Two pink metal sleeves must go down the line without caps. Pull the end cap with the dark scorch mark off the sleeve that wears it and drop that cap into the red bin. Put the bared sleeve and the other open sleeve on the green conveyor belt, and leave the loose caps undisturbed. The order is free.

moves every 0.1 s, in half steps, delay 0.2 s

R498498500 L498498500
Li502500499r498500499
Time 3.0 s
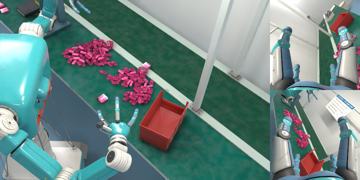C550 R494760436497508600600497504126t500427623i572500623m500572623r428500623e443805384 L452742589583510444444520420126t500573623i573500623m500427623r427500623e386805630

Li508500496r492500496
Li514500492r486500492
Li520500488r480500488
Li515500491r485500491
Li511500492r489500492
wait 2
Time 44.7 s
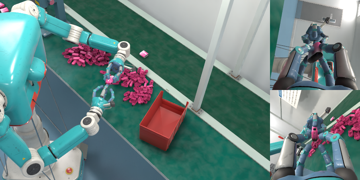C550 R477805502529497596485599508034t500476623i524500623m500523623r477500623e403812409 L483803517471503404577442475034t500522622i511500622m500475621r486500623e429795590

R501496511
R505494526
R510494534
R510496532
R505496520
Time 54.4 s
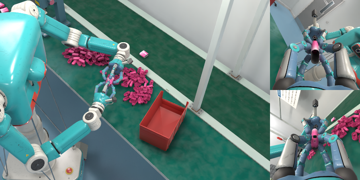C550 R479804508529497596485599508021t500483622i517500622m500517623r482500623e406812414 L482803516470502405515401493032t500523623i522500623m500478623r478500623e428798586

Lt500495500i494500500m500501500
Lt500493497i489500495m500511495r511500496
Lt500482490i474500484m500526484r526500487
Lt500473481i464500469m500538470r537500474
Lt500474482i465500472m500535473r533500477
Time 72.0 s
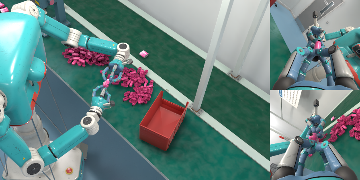C550 R477804502528497596485598508000t500498614i486500604m500511621r481500622e403812410 L483803515471502404515401493005t500506616i503500615m500488621r478500623e428798585

Lm488520486r540508464
Lm488520486r540508464
Lm488520486r540508464
Lm488520486r540508464
Lm488520486r540508464
Lm488520486r540508464
Lm488520486r540508464
Lm488520486r540508464
Lm488520486r540508464
Lm488520486r540508464
Lm488520486r540508464
Lm488520486r540508464
Lm488520486r540508464
Lm488520486r540508464
Lm488520486r540508464
Lm488520486r540508464
Rt500501497i509500507m500476480r530500479 Lm488520486r540508464
Rt500485505i528500516m500498495r509500494 Lm488520486r540508464
R503498490t500470509i543500519m500520502r488500501 Lm488520486r540508464
R501500490i545500516m500524502r483500501 Lm488520486r540508464
R499500487t500480504m500525502r482500502 Lm488520486r540508464
R496496493m500513501r488500501 Lt500490493i484500487m488516489r536509471
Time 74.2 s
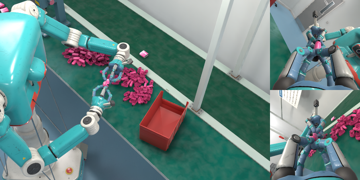C550 R477804502529496596485598508018t500484619i505500616m500516621r479500621e403812410 L482803515471502404515401493005t500506616i503500615m500488621r478500623e428798586

Rm500504500r496500500 Lt500494496i489500492m489512492r532509478
Rr501500500 Lm489512492r532509478
Rm500499500 Li491498494m488514491r535509474
Li489500492m490513493r536508472
Lm490513493r536508473
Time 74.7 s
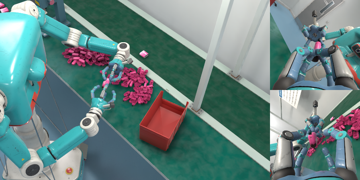C550 R477804500529497596485599508059t500465623i535500623m500537623r463500623e402813408 L482803516470502404515401493005t500506616i503500615m500488621r478500622e428798586

Lm490513493r536508473
Rt500503500i498500500m500498500r503500500 Lm490513493r536508473
R498496501495496497500t500503499i496500499m500496499r504500499 Lm490513493r536508473
R498494501489492495500t500513496i483500495m500482495r518500495 Lt500494497i491498494m488515491r535509474
R499492504484488491500t500501500i499500500m500499500r501500500 Li488500491m490513492r536508473
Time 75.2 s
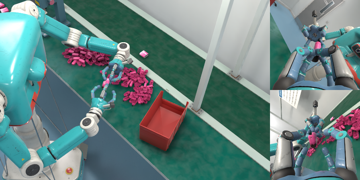C550 R477804500529497596485599508057t500465623i536500623m500536623r465500623e402813409 L482803516470502405515401493005t500506616i503500616m500487621r478500622e428798586

R498494506480486488500t500511497i486500496m500486496r514500495 Lm490513493r536508473
R496492507476484487500t500495502i506500503m500506503r493500503 Lt500494496m490513492r536508473
R496492507475482487500t500499501i502500502m500502502r498500502 Lm490513492r536508472
R498492506478484488500 Lm490513492r536508473
R498494508482488491500i501500501 Lm490513492r536508473
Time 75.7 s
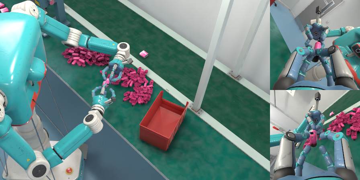C550 R476804502518511598494599490036t500475621i524500620m500524621r477500620e412808404 L482803516470502405515401493005t500506617i503500616m500487621r478500622e428798586

R497496512487492494500 Li491498494m488515491r535509474
R498498516493494496500 Li488500491m490513492r536508472
R499498512 Lm490513492r536508472
Li491498493m488515491r535509474
Li488500491m490513492r536508473
